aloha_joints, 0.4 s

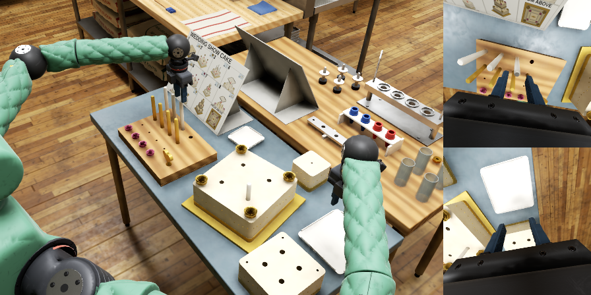R joints 111 76 -102 101 -84 96 -135, 701 -587 232, 1 1 -100, -35 -94 -1, 49. L joints 99 32 -94 82 97 -91 29, 903 142 202, 0 0 -100, -35 -94 0, 36. Torso joints 539. Base. Camera -152 -743 1151, 63 41 -66, 56 -83 1
[1.730, 0.566, -1.649, 1.435, 1.695, -1.588, 0.508, 0.33, 1.943, 1.334, -1.783, 1.771, -1.462, 1.683, -2.350, 0.45, 0.539, 0.000, 0.000, 0.000]

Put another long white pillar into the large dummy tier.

[1.689, 0.569, -1.669, 1.445, 1.667, -1.542, 0.513, 0.33, 1.943, 1.334, -1.783, 1.770, -1.462, 1.683, -2.350, 0.45, 0.539, 0.000, 0.000, 0.000]
